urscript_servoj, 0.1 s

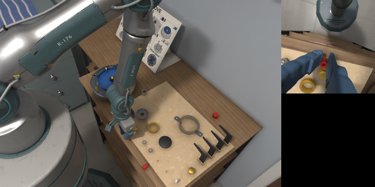R joints 15 63 134 0 -17 -4, 332 -81 52, 0 0 -100, 20 98 0, 14. Torso joints 395. Camera 70 -460 893, 43 45 -78, 72 -69 -1
servoj([0.2612, 1.0950, 2.3383, 0.0025, -0.2982, -0.0667])
rq_move(215)
set_torso([0.395])

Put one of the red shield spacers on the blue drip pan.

servoj([0.1879, 1.0220, 2.3560, 0.0021, -0.2416, -0.0105])
rq_move(225)
